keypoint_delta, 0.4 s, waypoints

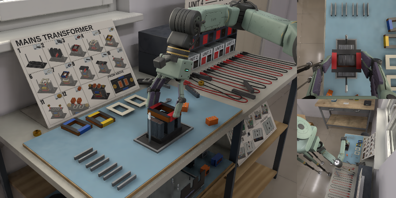R 44 406 771, -23 94 -25, -74 0 67, 78. Base. Camera 512, 0 44 90, 100 0 0

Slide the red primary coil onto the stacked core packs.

R501503502494501506508501493 B500500500
